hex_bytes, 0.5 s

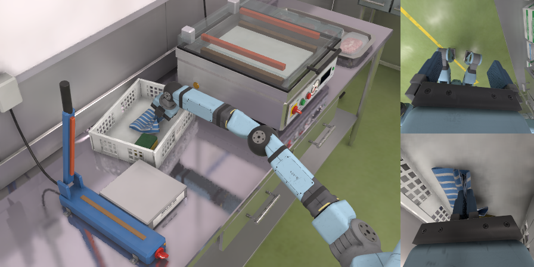R -153 1169 1418, -36 90 23, 76 43 -48, 4. L -30 1111 435, 0 100 0, -15 0 99, 94. Camera 2071, 1 66 75, 100 -1 0

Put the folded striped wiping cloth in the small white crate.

7F58187F97DA7EB7F3FFF800800800800800800000
